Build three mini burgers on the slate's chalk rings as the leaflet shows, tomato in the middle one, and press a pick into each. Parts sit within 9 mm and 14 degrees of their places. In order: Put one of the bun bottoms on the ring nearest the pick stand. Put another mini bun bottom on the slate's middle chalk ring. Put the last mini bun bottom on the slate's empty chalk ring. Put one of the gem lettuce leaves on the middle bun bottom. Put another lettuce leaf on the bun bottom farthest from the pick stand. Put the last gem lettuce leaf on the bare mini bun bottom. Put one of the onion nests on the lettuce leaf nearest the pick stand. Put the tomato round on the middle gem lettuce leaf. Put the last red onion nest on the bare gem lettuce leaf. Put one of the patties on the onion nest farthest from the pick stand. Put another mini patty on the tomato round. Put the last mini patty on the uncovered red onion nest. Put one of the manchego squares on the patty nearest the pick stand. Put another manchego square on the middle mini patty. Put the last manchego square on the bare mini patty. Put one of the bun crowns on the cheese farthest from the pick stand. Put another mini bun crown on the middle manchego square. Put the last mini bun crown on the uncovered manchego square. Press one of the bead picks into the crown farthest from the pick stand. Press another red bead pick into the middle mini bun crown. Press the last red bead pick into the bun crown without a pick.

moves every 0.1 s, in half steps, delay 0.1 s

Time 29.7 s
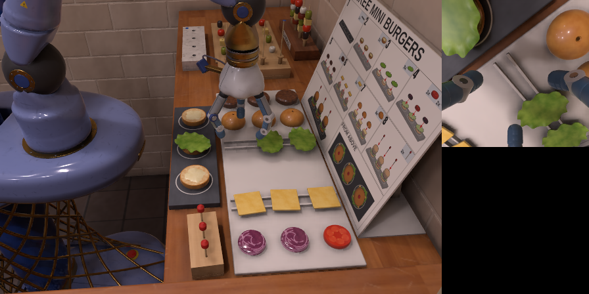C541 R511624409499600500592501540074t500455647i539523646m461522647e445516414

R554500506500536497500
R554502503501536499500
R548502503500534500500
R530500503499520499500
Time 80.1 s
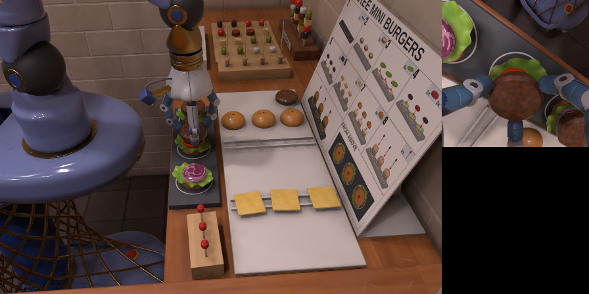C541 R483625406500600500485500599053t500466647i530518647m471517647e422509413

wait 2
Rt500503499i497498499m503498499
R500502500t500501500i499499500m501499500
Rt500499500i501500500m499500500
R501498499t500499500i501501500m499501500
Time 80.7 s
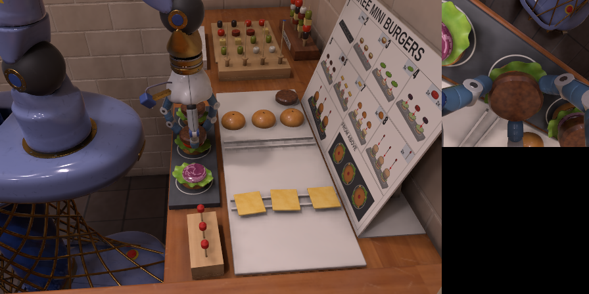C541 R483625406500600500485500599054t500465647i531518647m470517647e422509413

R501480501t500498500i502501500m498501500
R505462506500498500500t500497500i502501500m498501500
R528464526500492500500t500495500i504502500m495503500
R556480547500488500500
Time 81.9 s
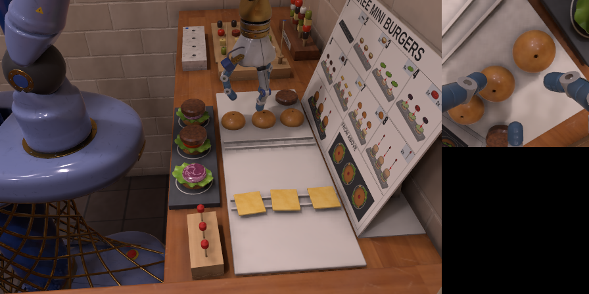C541 R517621435499600500461500592066t500459647i535520647m464521647e448517414

R577510565501486499500e565546530
R573510563501486499500
R565508555500486497500
R552506542500490497500
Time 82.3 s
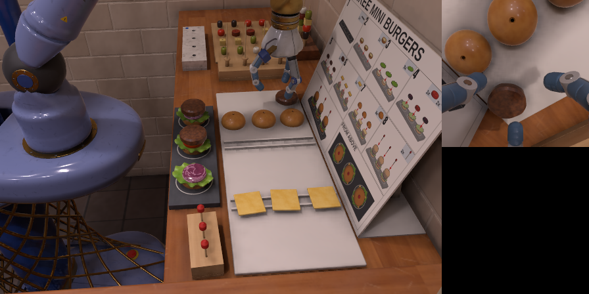C541 R535623450499600500450500587066t500459647i535520647m464521647e466531421

R530504524501494499500
hold
hold
hold
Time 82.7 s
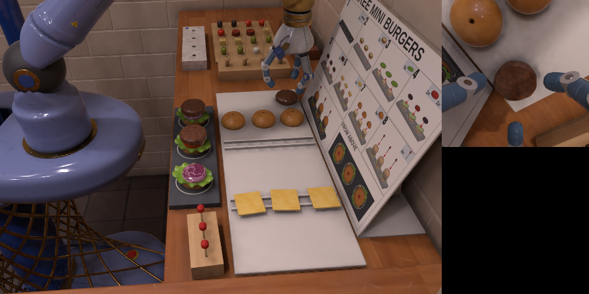C541 R539624453499600500448500585066t500459647i535520647m464521647e469534423

R501524501
R501546501
R501544501
R499530499
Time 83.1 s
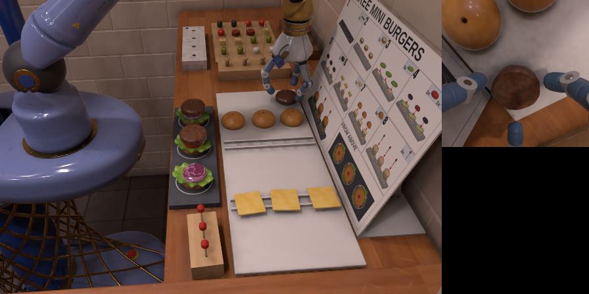C541 R540631454500600500448500585066t500459647i535520647m464521647e471537423

R499514499
R500504500
hold
hold
Rt500503500i498499500m502499500
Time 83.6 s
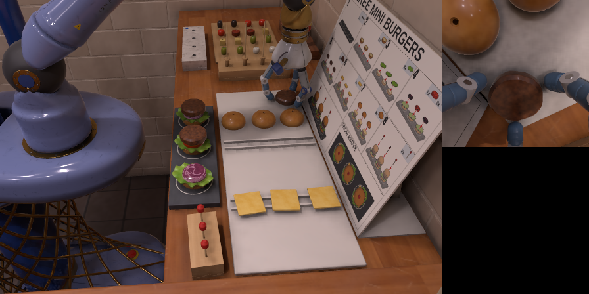C541 R539633454500600500448500585066t500459647i535520647m464521647e471537423

Rt500505500i496497500m504497500
Rt500505500
Rt500505500i496497500m504497500
Rt500505500i495498500m505498500
Rt500505500i495498500m505498500
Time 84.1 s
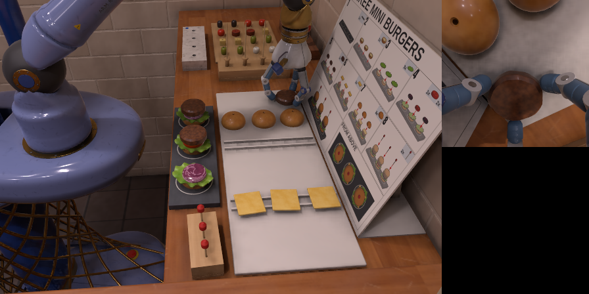C541 R539633454500600500448500585055t500465647i531518647m469518647e471537423

R500498500t500501500i499499500m501500500
R500488500t500504498i495497498m505497498
R500476500
R500460500t500504499
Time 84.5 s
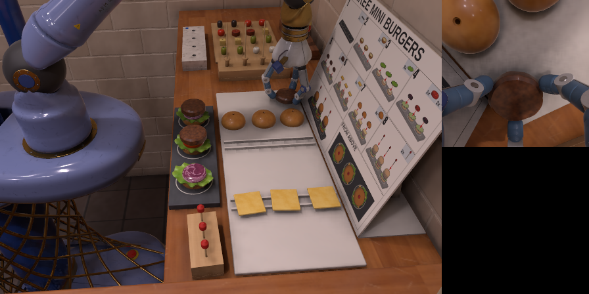C541 R539631454500600500448500585053t500466647i530518647m470517647e471537423

R500454500m504498499
R500470500i496497499
hold
hold
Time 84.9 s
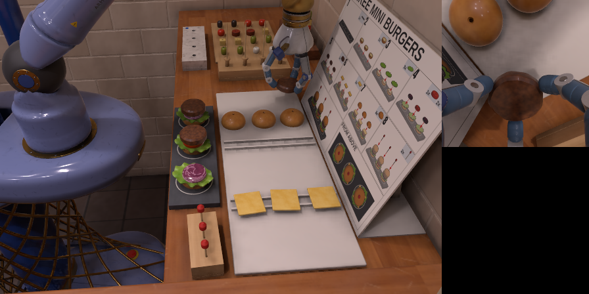C541 R539624454500600500448500585053t500466647i530517646m470517646e469534423

hold
R483496478500508500500
R464494454500518500500
R451492436500526500500
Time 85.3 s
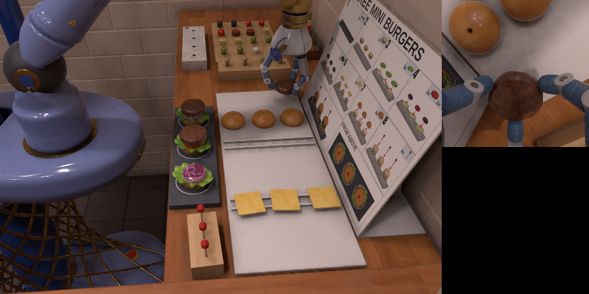C541 R537624450500600500452500588053t500466647i530517647m470517646e468533422

R446492428500530500500
R445492423500530500500
R442490423500530500500
R442490423500530503500
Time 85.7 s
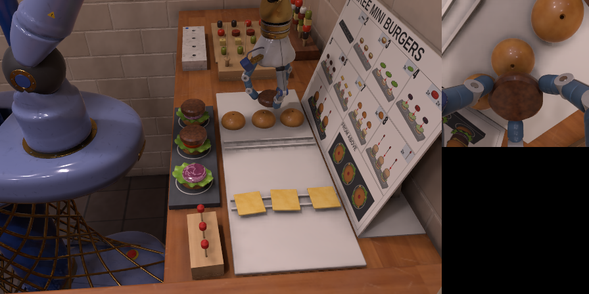C541 R523622432501600500475500597053t500466647i530517647m470517646e453521415

R442490420500530503500
R442492420499530501500
R442492423499532501500m503497499
R442490423500532503500
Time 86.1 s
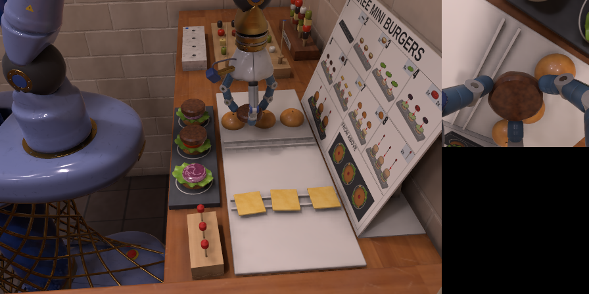C541 R510620415501600500500500600053t500466647i530517647m470517646e440514411

R443490422500530503500
R442492423499530501500
R442492423499530501500
R442490423500530503500
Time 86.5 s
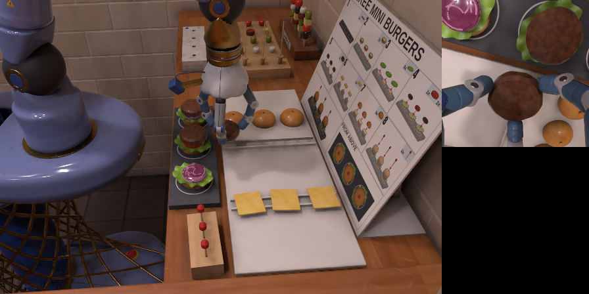C541 R499619400501600500520500598053t500466647i530517647m470517646e432511410

R445494423499530501500
R450508432499528501500
R459524445500526500500
R476532468500518500500
